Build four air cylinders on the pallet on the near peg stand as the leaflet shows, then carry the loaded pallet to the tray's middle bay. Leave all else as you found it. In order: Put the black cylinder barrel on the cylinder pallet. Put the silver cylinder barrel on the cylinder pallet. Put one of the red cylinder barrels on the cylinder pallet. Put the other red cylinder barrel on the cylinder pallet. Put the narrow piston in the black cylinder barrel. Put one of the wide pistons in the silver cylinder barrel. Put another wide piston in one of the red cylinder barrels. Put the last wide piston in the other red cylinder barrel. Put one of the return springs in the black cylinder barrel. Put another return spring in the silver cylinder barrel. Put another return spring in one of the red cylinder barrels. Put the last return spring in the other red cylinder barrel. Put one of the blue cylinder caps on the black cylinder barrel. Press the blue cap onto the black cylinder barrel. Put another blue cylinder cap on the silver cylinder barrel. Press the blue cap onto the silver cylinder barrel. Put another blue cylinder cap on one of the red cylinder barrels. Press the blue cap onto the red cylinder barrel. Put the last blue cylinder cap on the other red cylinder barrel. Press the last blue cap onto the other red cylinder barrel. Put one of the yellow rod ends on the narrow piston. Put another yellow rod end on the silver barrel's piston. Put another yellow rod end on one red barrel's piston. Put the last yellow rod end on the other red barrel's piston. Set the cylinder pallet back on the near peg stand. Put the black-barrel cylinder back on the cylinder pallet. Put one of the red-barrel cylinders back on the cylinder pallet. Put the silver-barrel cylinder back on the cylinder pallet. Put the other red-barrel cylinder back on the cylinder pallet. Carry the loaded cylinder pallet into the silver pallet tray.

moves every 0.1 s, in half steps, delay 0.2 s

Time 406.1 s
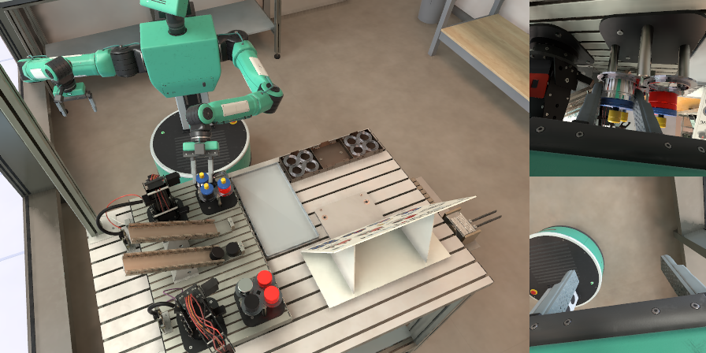C552 R307780554500600500402500479110e244766609 L446757444503561421600500504039e500761553

hold
hold
hold
hold
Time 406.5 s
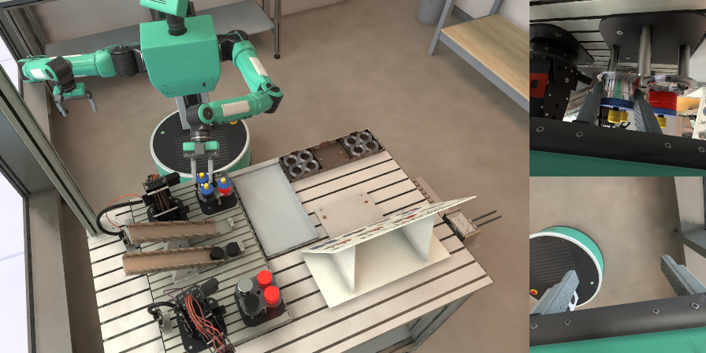C552 R307780554500600500402500479110e244766609 L446757444503561421600500504039e500761553

hold
L501498504500500500510
hold
L501498501
hold
L500496503
L503488509
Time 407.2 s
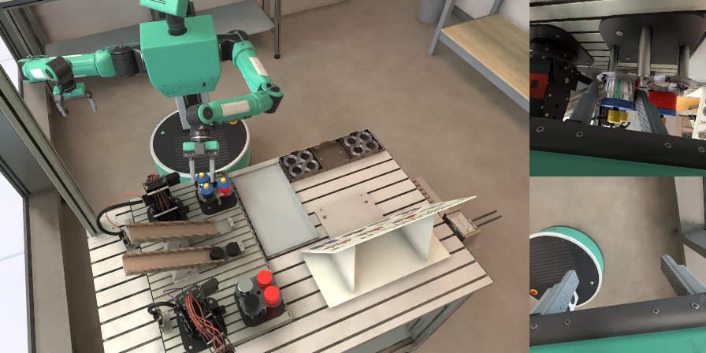C552 R307780554500600500402500479110e244766609 L446757444503561421600500504049e500761553

L501476516
L501452530
L500434544501502501500
L498426565500506503500
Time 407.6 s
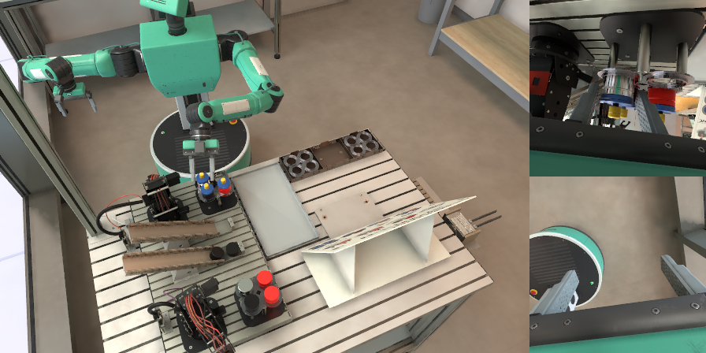C552 R307780554500600500402500479110e244766609 L446754446503561421600500504049e501758553

L498434582500508503503
L499456598501514507500
L501484606501518510500
L508512608502520511500
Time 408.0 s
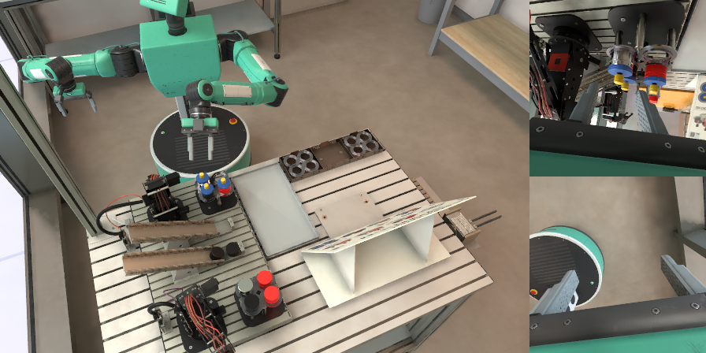C552 R307780554500600500402500479110e244766609 L445739461498561421600502499052e509754557

L512532606504522513503
L517548602504520516500
L521558595504518519500
L524566590504518519500
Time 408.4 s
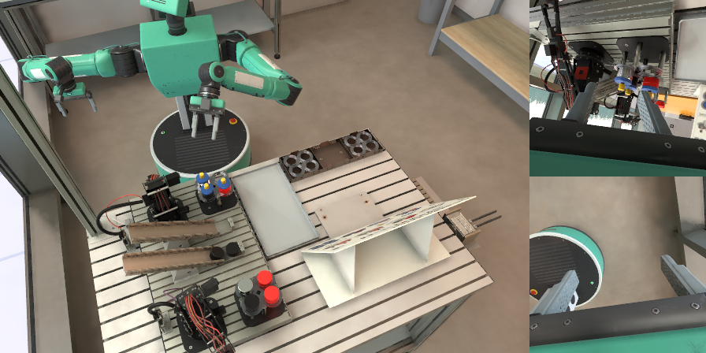C552 R307780554500600500402500479110e244766609 L446742481484561422599509486055e521761563

L527570584504516519503
L530574582505514517500
L532578577504512519500
L536578573505510520500
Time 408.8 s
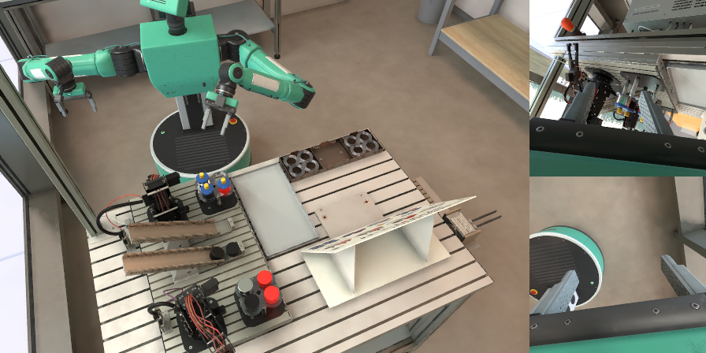C552 R307780554500600500402500479110e244766609 L451757502465558427593524474058e539781581

L539580570505508520500
L539580568505508520500
L541582566504506521503
L542580562502504520500
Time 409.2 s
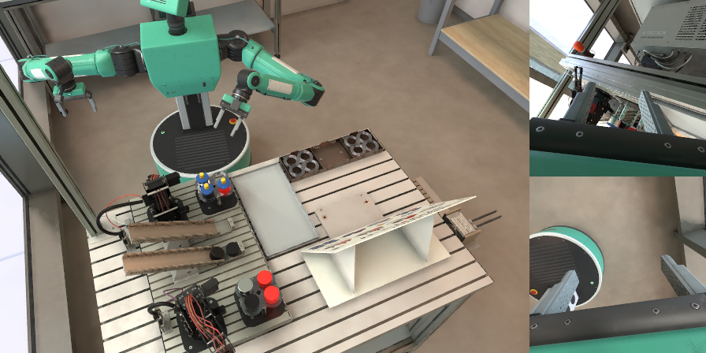C552 R307780554500600500402500479110e244766609 L459774518452554431587538468058e551794605

L544580561502504520500
L544582558504502521500
L546582555505500520500
L546582555505500520500
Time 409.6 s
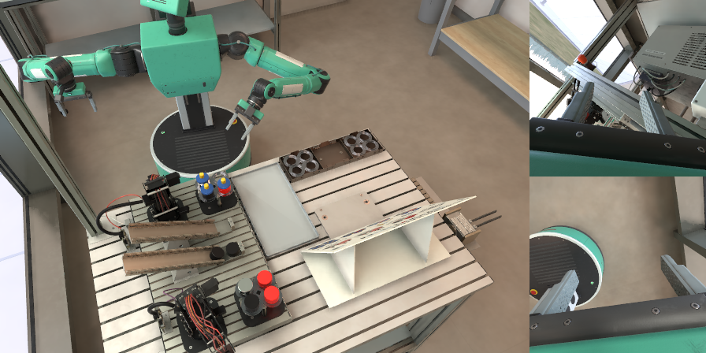C552 R307780554500600500402500479110e244766609 L468791531442547434579551467061e560796636

L547580552504500521500
L541568544502498520500
L533552532504496516500
L528544526504498513500
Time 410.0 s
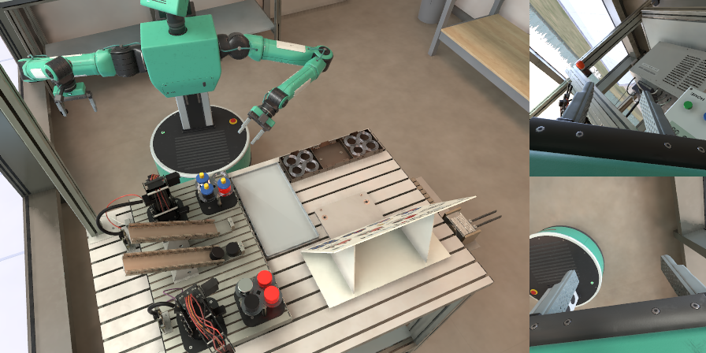C552 R307780554500600500402500479110e244766609 L478809542435539435570564469061e564781658

L526540525502498511500
L525538523501498510500e499482520
L523534522501496510500
L521532519501496510500
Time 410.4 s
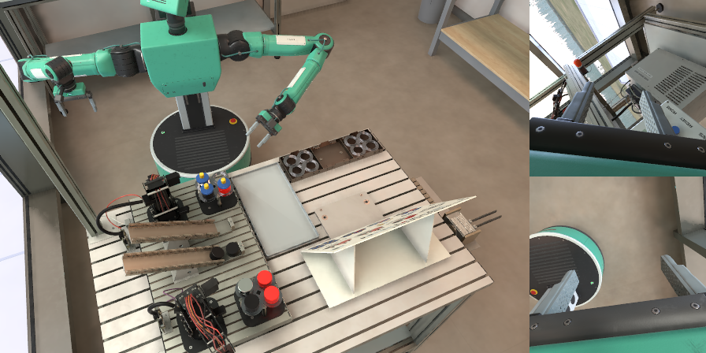C552 R307780554500600500402500479110e244766609 L484819548433534434565571472061e564775663

L522534520501498510500
L529542525501496513503
L540562534504492519500
L553578541504490524500
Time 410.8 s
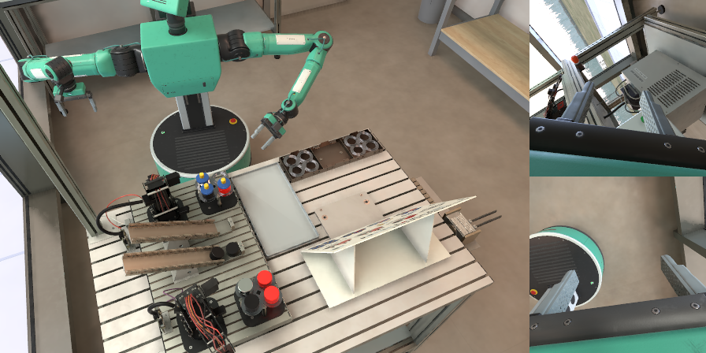C552 R307780554500600500402500479110e244766609 L489827552433530433560576474062e561781670

L558582541505488526500e450586575
L558582538505486526500e449576562
L558582536506482527500e446572554
L558584536505480528500e444570545
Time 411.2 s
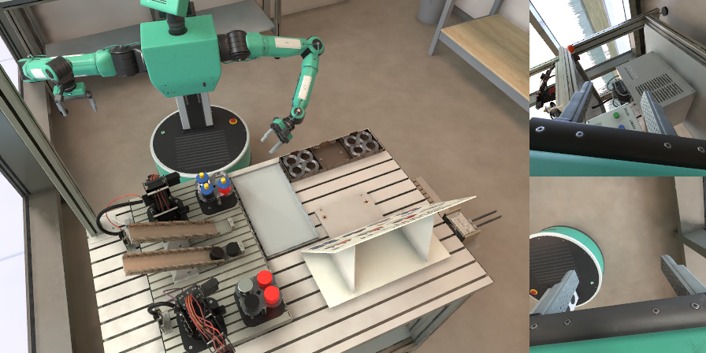C552 R307780554500600500402500479110e244766609 L500843560434520428547586481064e551799686

L558580533505480528500e444566537
L557576529505478528500e447560528
L553572524505476528500
L550566521505474526500
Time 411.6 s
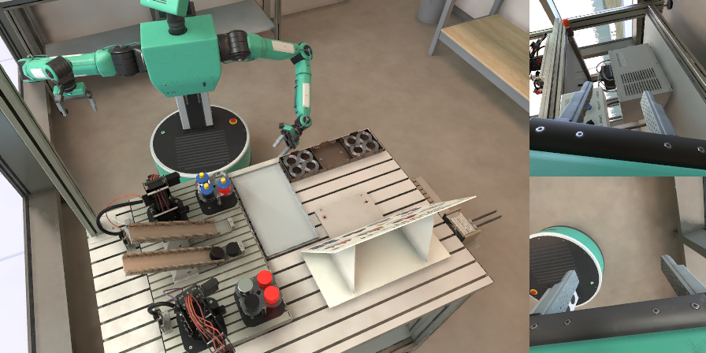C552 R307780554500600500402500479110e244766609 L513861568442510419530595490064e539813694

L548558518505474526500
L542550515504476524500
L535542511504476521500
L527532508505480517500
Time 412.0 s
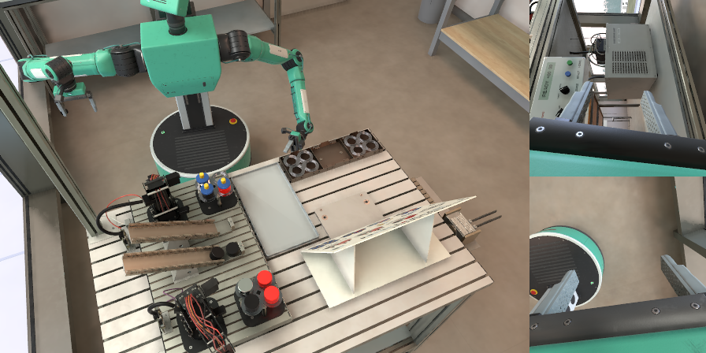C552 R307780554500600500402500479110e244766609 L524875572457502410511599497064e528824697

L517520506502486511500
L510510505501492507500
L504504502
hold
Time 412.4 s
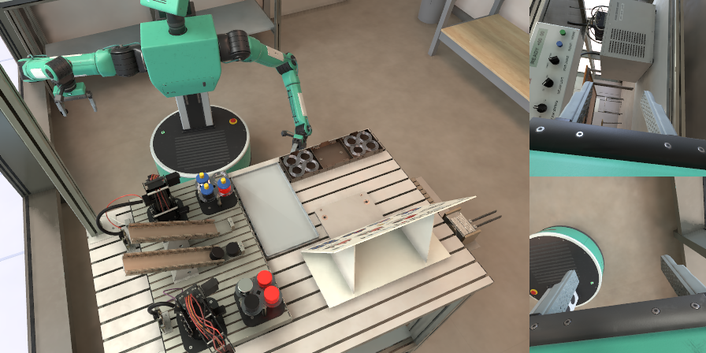C552 R307780554500600500402500479110e244766609 L528881574468500405500600499064e524827698

hold
hold
B500501500
B499506499
B497514499
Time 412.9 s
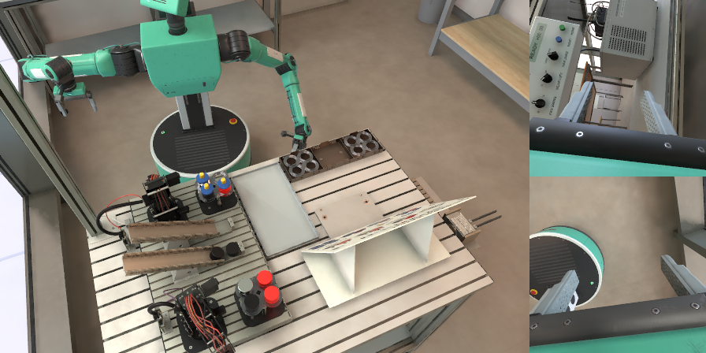C552 R307780554500600500402500479110e244766609 L529882574469500405499600500064e523828698

B496523499
B495531498
B494538497
B493544496
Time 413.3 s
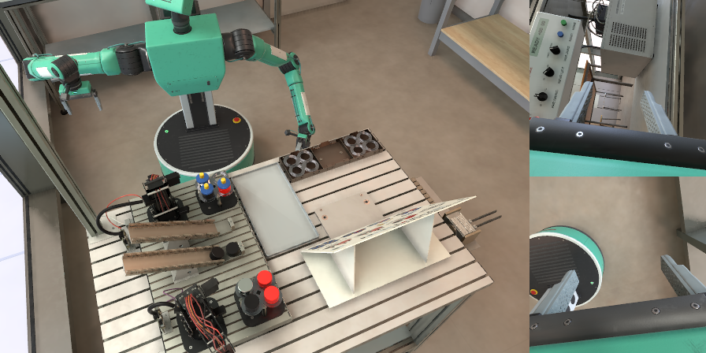C552 R315780558500600500402500480110e252766613 L537882577469500405499600500064e532828701

B492550496
B491556496
B490561496
B489564495
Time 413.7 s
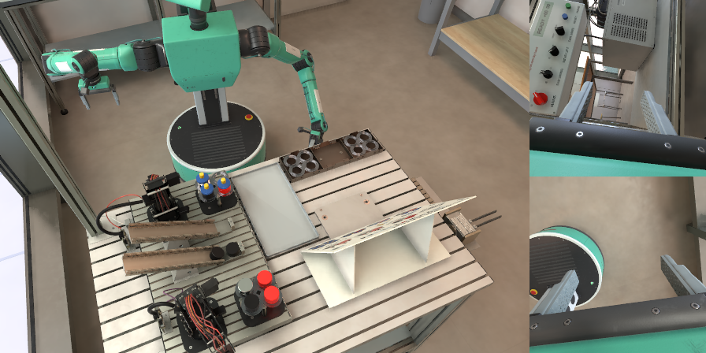C552 R334780567500600500402500481110e272766622 L556882583468500405499600500064e553828707

B489567495
B488569495
B488571495
B488571494
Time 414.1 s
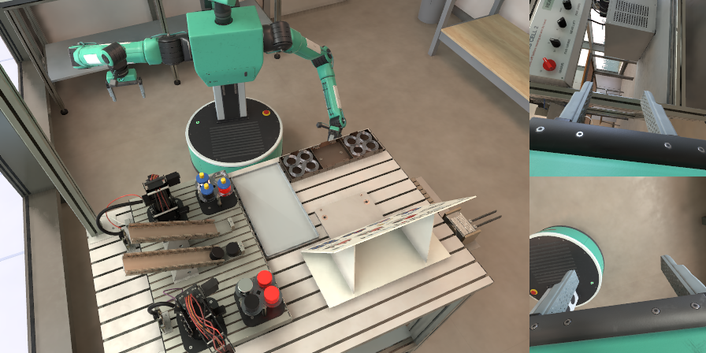C552 R360780579500600500402500482110e299766635 L582882591466500406499600500064e581828716

B489570494
B489567495
B489565496
B490562496
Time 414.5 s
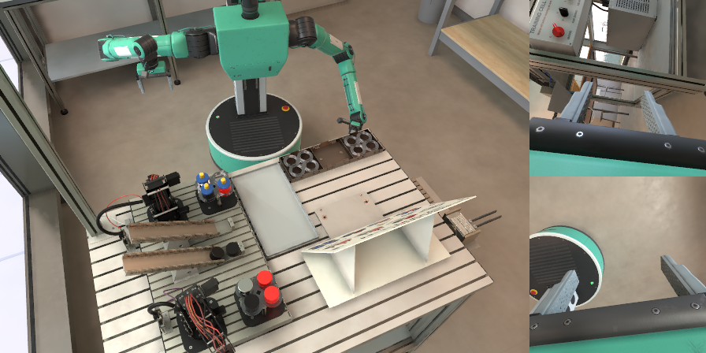C552 R387780590500600500401500484110e327766648 L610882599465500406499600500064e610828724

B491557495
B491551496
B492546497
B494540497
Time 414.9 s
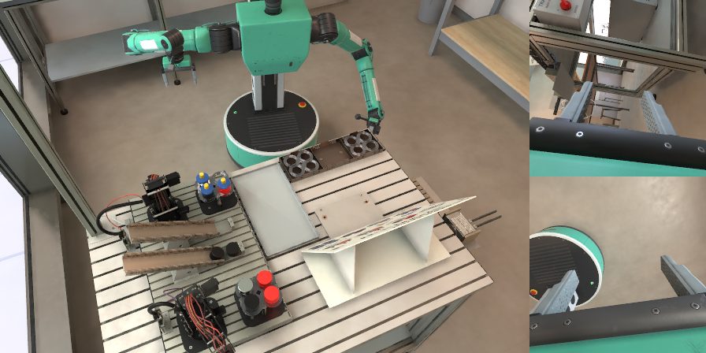C552 R410780600500600500401500485110e350766658 L633882606463500407499600500064e634828730

B495532497
B496524498
B497516499
B498509499
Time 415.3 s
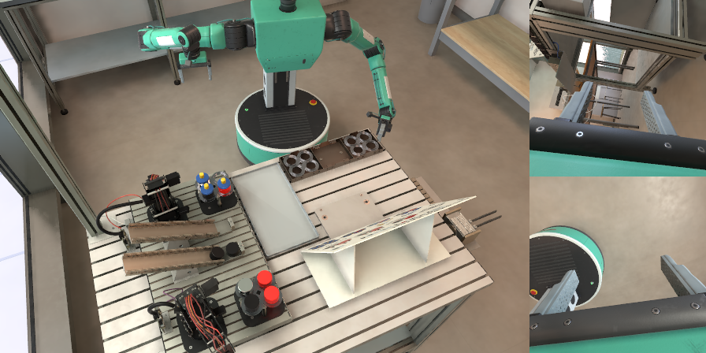C552 R423779605500600500401500486110e364766663 L646882609463500407499600500064e649828734

B500504499
B503506496
B506512491
B509519485
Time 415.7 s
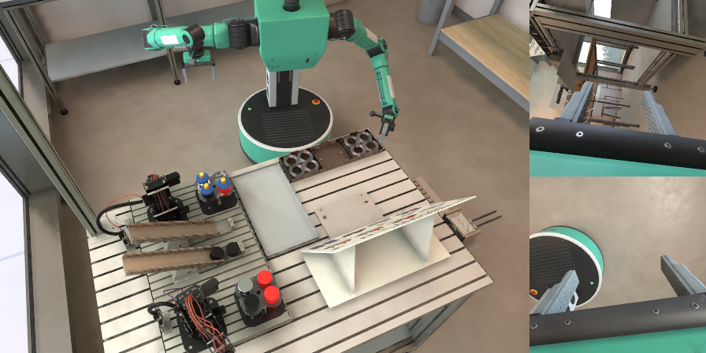C552 R425780606500600500401500487110e367766665 L648881609462500407499600500064e652828733

B512525481
B514530477
B517535473
B519541468
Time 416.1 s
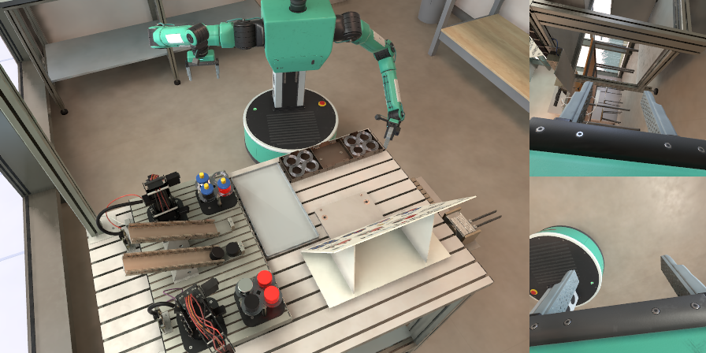C552 R432780608500600500400500492110e376766670 L654882599457500410499600500064e665828723

B522546465
B524550462
B527553458
B529557455
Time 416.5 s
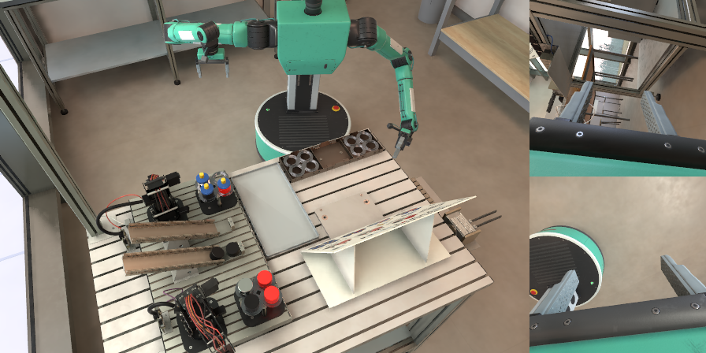C552 R443780612500600500400500502110e395766679 L664882580448500415499600500064e687828702

B530560454
B530562452
B531564450
B533565450
